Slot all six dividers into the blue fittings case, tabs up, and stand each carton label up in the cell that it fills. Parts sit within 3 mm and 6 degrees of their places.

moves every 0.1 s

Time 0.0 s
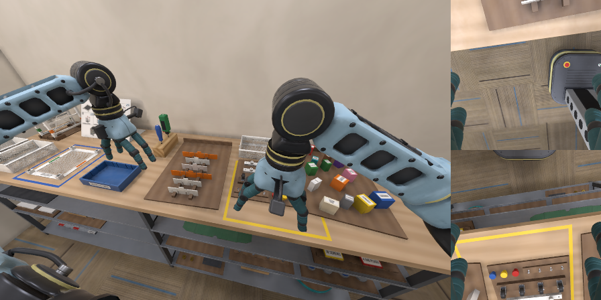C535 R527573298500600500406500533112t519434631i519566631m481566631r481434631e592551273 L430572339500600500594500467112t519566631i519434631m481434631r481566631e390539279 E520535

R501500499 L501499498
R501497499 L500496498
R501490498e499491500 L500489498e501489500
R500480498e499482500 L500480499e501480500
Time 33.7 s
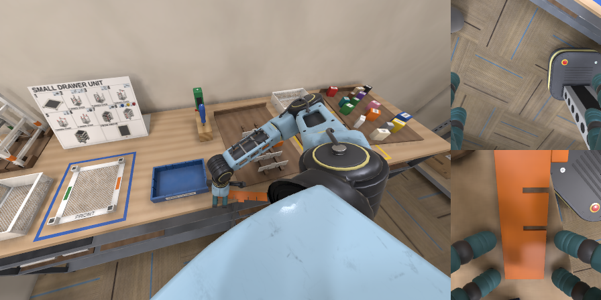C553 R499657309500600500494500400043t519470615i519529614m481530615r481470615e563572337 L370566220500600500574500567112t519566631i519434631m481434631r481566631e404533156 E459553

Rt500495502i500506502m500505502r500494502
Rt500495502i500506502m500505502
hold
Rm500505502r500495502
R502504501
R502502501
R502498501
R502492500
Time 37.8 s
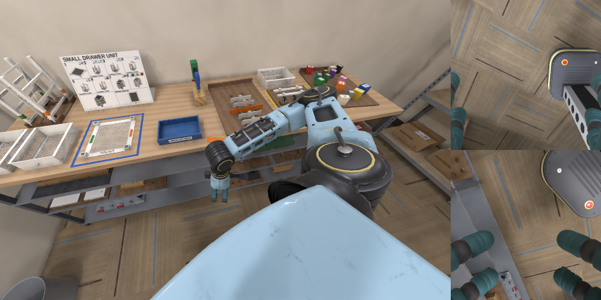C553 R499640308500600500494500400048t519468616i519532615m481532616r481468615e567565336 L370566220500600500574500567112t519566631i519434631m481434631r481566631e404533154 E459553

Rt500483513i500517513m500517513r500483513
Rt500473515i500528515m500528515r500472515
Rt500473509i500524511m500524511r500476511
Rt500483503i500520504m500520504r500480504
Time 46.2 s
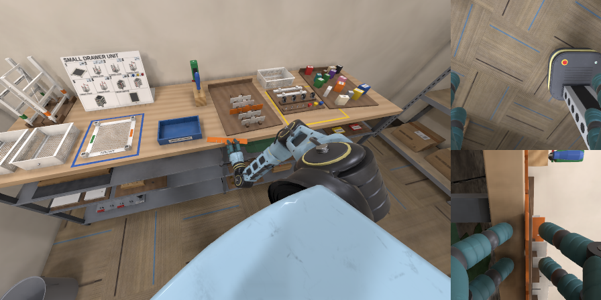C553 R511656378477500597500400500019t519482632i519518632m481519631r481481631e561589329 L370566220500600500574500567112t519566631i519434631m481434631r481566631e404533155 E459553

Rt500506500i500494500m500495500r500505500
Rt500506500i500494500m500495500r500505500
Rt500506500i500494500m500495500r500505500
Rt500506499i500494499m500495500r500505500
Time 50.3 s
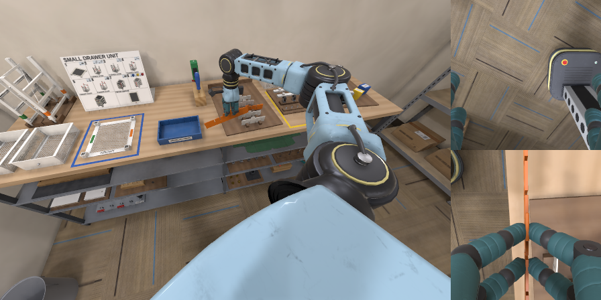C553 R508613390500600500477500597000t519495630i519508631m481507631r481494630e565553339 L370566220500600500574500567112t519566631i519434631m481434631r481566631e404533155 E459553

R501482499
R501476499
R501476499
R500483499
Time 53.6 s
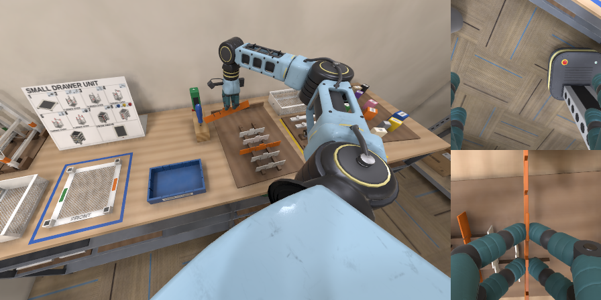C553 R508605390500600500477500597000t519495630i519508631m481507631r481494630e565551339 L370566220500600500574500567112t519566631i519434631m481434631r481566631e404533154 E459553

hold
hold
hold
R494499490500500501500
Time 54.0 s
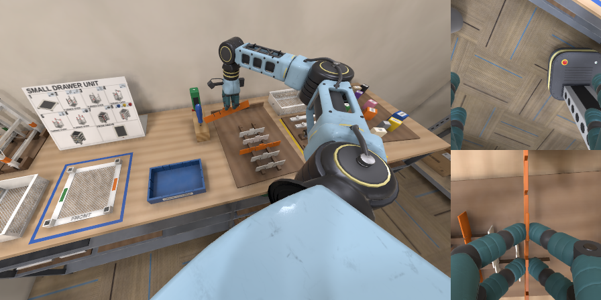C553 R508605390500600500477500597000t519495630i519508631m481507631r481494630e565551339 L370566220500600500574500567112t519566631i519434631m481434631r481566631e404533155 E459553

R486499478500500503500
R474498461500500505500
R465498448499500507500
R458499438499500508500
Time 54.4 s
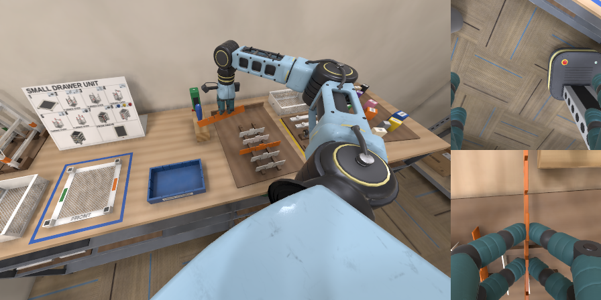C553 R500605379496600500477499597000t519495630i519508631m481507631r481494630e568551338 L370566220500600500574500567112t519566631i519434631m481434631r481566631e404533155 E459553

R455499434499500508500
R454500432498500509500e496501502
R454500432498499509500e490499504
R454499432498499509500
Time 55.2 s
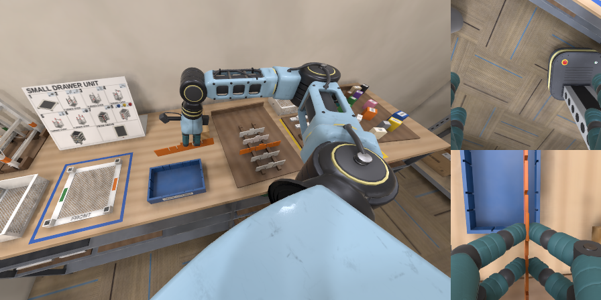C553 R471605338478598498477496597000t519495630i519508631m481507631r481494630e558553341 L370566220500600500574500567112t519566631i519434631m481434631r481566631e404533155 E459553

R464539446499500508500e467515504
R474555460499500506500
R484563473499499505500
R492557485
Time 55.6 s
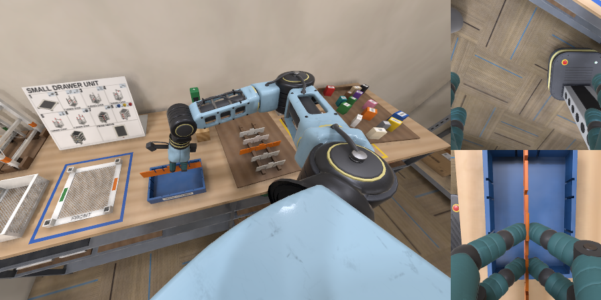C553 R459622320471596497477496597000t519495630i519508631m481507631r481494630e548559342 L370566220500600500574500567112t519566631i519434631m481434631r481566631e404533155 E459553

R498544493
R501526498
R501512499
hold
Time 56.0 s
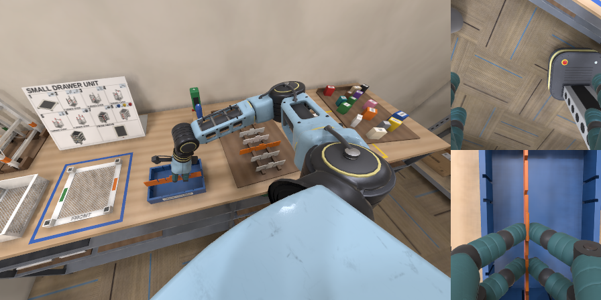C553 R458633318469595497476496597000t519495630i519508631m481507631r481494630e547565341 L370566220500600500574500567112t519566631i519434631m481434631r481566631e404533155 E459553

hold
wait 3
R501499501
hold
hold
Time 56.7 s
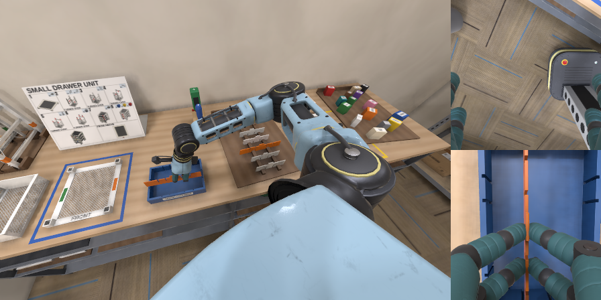C553 R458633318469595497476496597000t519495630i519508631m481507631r481494630e547565341 L370566220500600500574500567112t519566631i519434631m481434631r481566631e404533155 E459553

hold
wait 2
R502501499501500500500
R502503499501501501500
R502505500501500502500
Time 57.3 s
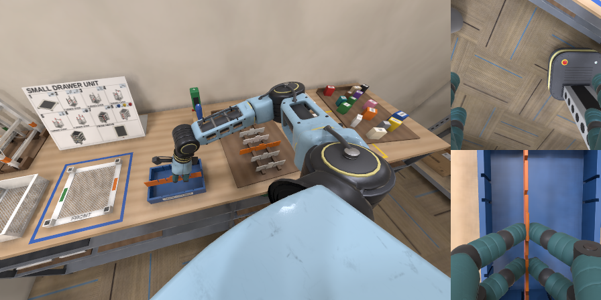C553 R458634318469595498477495597000t519495630i519508631m481507631r481494630e547565341 L370566220500600500574500567112t519566631i519434631m481434631r481566631e404533155 E459553

R502506501500500502500
R503505499499500502500
R503503496
R503501494500501501500
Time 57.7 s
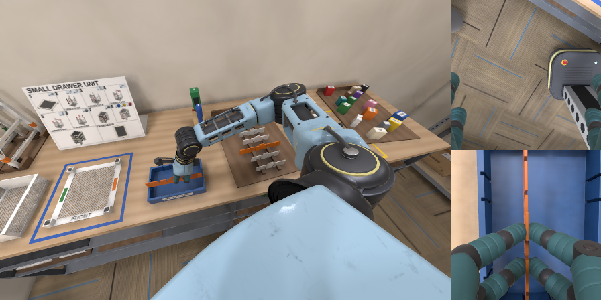C553 R458635318467594497477495597000t519495630i519508631m481507631r481494630e548566341 L370566220500600500574500567112t519566631i519434631m481434631r481566631e404533155 E459553

R502501494
R501501498
R501501502t500518490i500471480r500520489
R500500505500499501500
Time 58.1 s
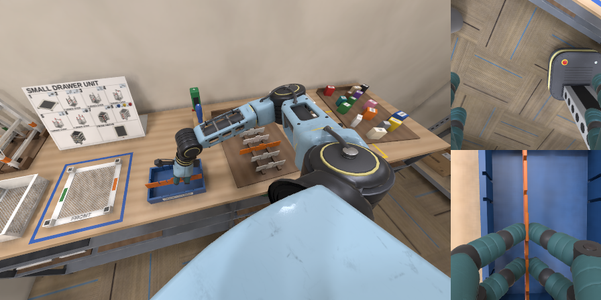C553 R458636318467594497477495597000t519495630i519507631m481507631r481494630e548566341 L370566220500600500574500567112t519566631i519434631m481434631r481566631e404533155 E459553

R500500506
R500500504
R501501500500500500500m500478487
R503501497
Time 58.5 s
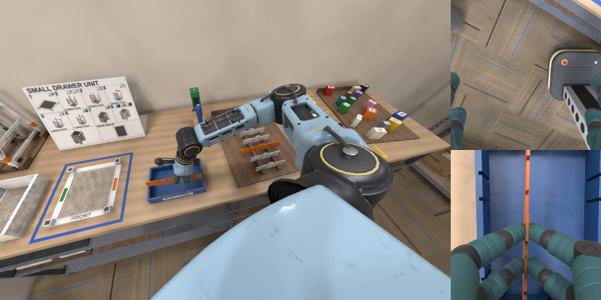C553 R458636319466594497477495597000t519495630i519507631m481506630r481493631e548566341 L370566220500600500574500567112t519566631i519434631m481434631r481566631e404533155 E459553

R504501495500499499500m500479488r500522488
R505501496500498499500
R504500499500499499500
R502500502500501499500
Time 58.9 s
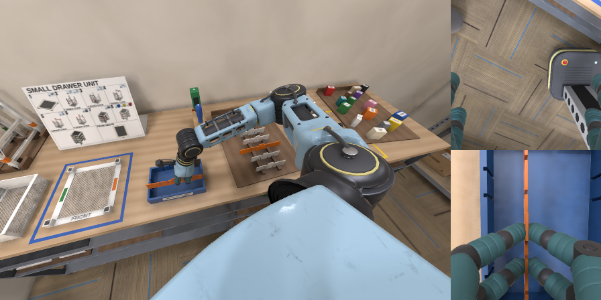C553 R459637318467595497475495597000t519495630i519507631m481507631r481494631e549566340 L370566220500600500574500567112t519566631i519434631m481434631r481566631e404533155 E459553

R500500505500503499500e496496501
R500500505500504499500
R501500502501501499500
R502500498501498499500
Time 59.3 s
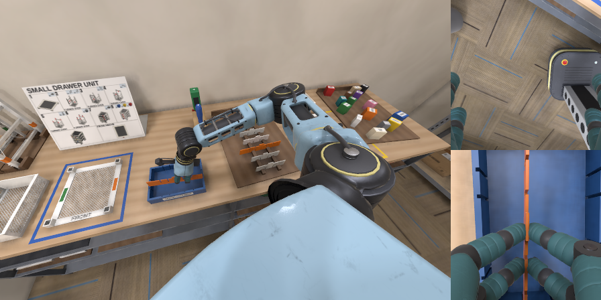C553 R459637319469595498478495597000t519495630i519507631m481507631r481493631e548566341 L370566220500600500574500567112t519566631i519434631m481434631r481566631e404533155 E459553

R503500495501496499500
R503500495
R503500498500499499500
R502500502500502499500
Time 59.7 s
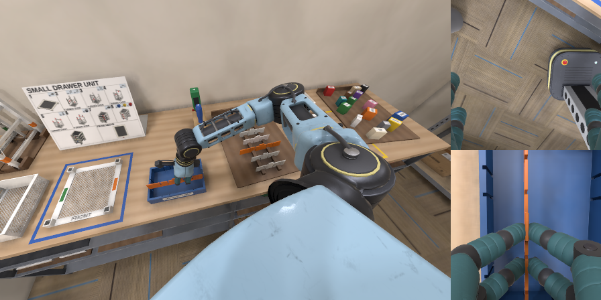C553 R459637318469595498475495597000t519495630i519507631m481507631r481494631e547566341 L370566220500600500574500567112t519566631i519434631m481434631r481566631e404533155 E459553

R501500505500504499500
R501501505
R502501502500501499500
R503501499500498500500
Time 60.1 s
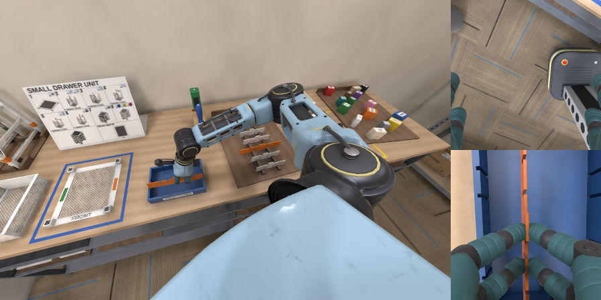C553 R459637319470595498478495597000t519495630i519507631m481507631r481494631e547566341 L370566220500600500574500567112t519566631i519434631m481434631r481566631e404533155 E459553

R504501496500497500500
R503502496500497500500
R502502498500499500500
R500502501500501500500
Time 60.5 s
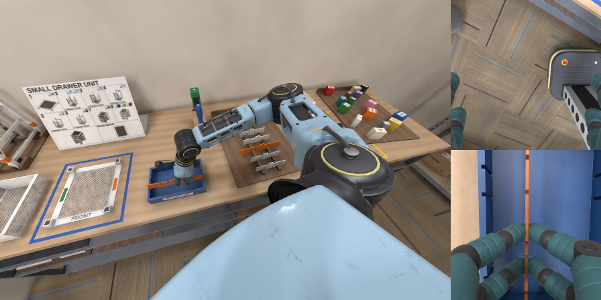C553 R459638318470595497475495597000t519495630i519507631m481507631r481494631e547566341 L370566220500600500574500567112t519566631i519434631m481434631r481566631e404533155 E459553

R499501501
hold
hold
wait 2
R501501500
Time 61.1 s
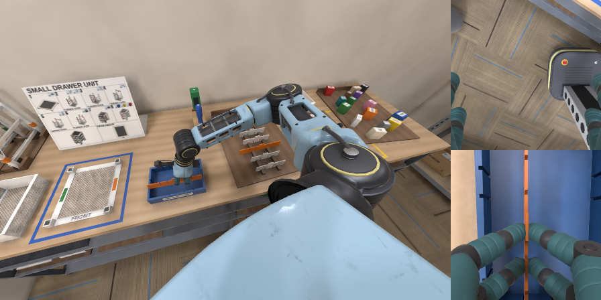C553 R458638318470595498476495597000t519495630i519507631m481507631r481494631e546566341 L370566220500600500574500567112t519566631i519434631m481434631r481566631e404533155 E459553

R501504500
R501506500
R501507500
R501507500501501500500
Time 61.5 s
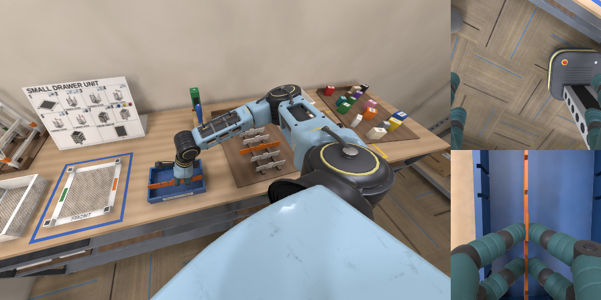C553 R458640318470595498476495597000t519495630i519507631m481507631r481494631e546567341 L370566220500600500574500567112t519566631i519434631m481434631r481566631e404533155 E459553

R501507500
R501507500
R501507500500500500500
R501507500
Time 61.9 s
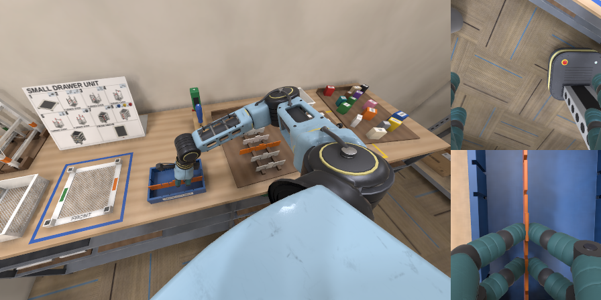C553 R458642318470595499477494597000t519495630i519507631m481507631r481494631e545568340 L370566220500600500574500567112t519566631i519434631m481434631r481566631e404533155 E459553

R501507500
R501507500
R501506500
R501505500
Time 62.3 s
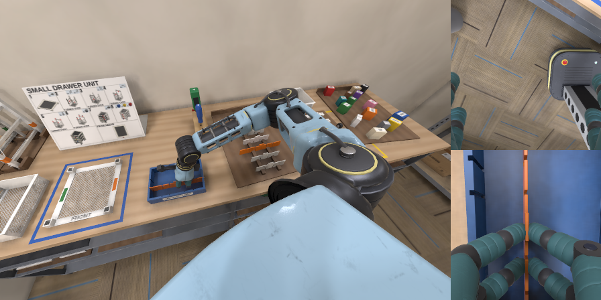C553 R458645318470596498477495597000t519495630i519507631m481507631r481494631e545569340 L370566220500600500574500567112t519566631i519434631m481434631r481566631e404533155 E459553

hold
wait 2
R501500500
hold
hold
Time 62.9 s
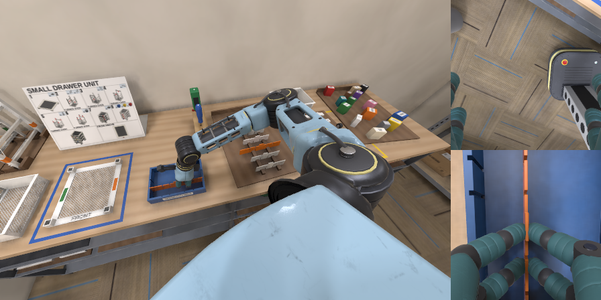C553 R458645318471596498477495597000t519495630i519507631m481507631r481494631e544570340 L370566220500600500574500567112t519566631i519434631m481434631r481566631e404533155 E459553

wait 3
R501500500
hold
Rt500515492i500474484m500480489r500518490
Rt500507497i500489494m500492496r500508496
Rt500499500i500501500m500501500r500499500
Rt500497500i500503500m500503500r500497500
R501500500t500495500i500504500m500504500r500495500
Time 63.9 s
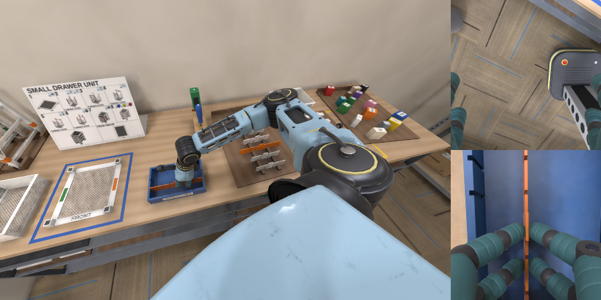C553 R458645318471596498477495597002t519492630i519510631m481509631r481491631e545569340 L370566220500600500574500567112t519566631i519434631m481434631r481566631e404533155 E459553

Rt500494500i500505500m500506500r500494500
Rt500494500
Rt500497500i500502500m500503500
hold
R501500500
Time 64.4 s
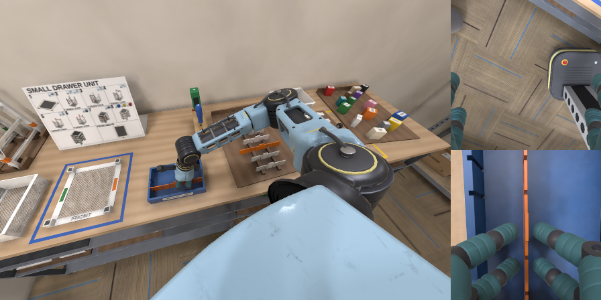C553 R458645318470596498477495597011t519486630i519514631m481514631r481486631e545570340 L370566220500600500574500567112t519566631i519434631m481434631r481566631e404533155 E459553

R501501500t500500501
hold
R501499500
R502489500
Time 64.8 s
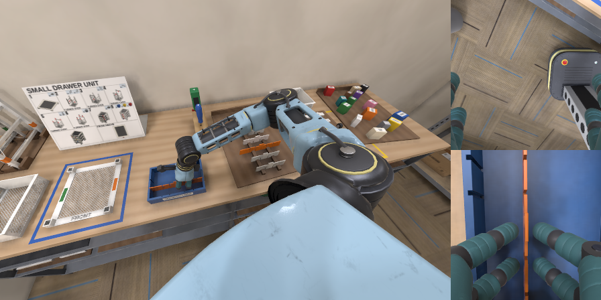C553 R458645318470596498477495597011t519486631i519514631m481514631r481486631e545570340 L370566220500600500574500567112t519566631i519434631m481434631r481566631e404533155 E459553

R502476500
R510457504500500499500
R520442510500499498500
R539444520500499496500
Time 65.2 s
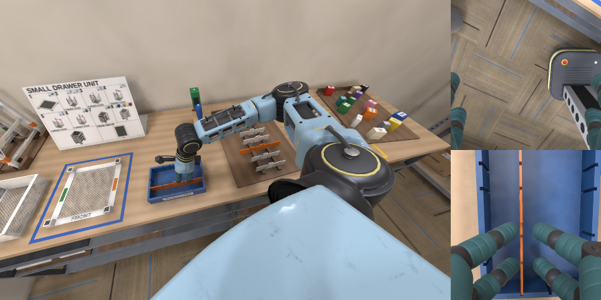C553 R461633319471596499477494597011t519486631i519514631m481514631r481486631e549565341 L370566220500600500574500567112t519566631i519434631m481434631r481566631e404533155 E459553

R556456529500499494500
R569474536500499493500e564479487
R575488540500499492500e564481481
R578496541500499492500
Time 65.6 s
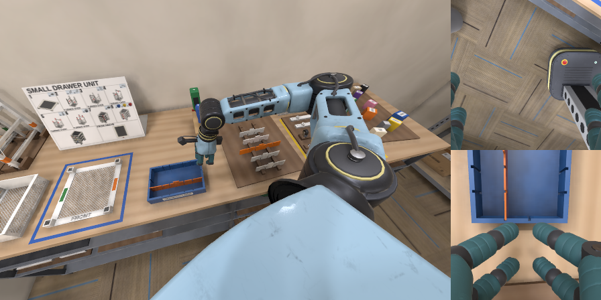C553 R481622331477597499475495597011t519486631i519514631m481514631r481486631e569557338 L370566220500600500574500567112t519566631i519434631m481434631r481566631e404533155 E459553

R578499541500499491500
R579500541500499491500
R579500541500499491500
R579500541501499491500
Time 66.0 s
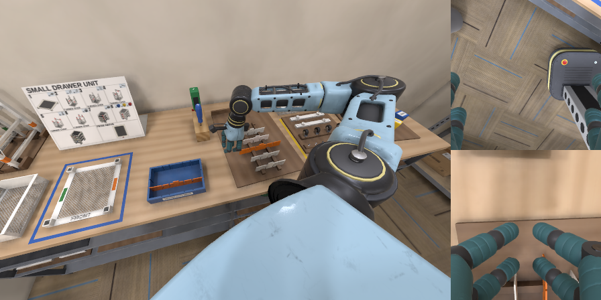C553 R510621347487599499473498596011t519486631i519514631m481514631r481486631e588553327 L370565220500600500574500567112t519566631i519434631m481434631r481566631e404533155 E459553

R579500541501499491500
R578500541501498491500
R576501540501499491500
R565502533501499493500
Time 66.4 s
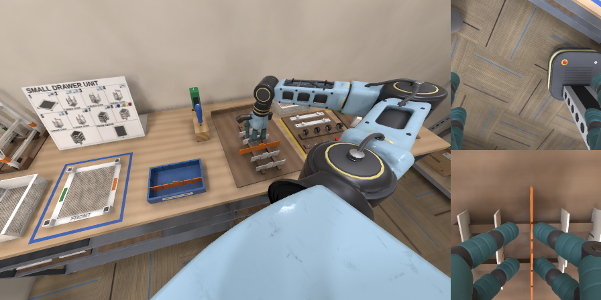C553 R536621361496600500472499596011t519486631i519514631m481514631r481486631e598551317 L370565220500600500574500567112t519566631i519434631m481434631r481566631e404533155 E459553

R550503525501499494500
R531502515
R516501507
hold
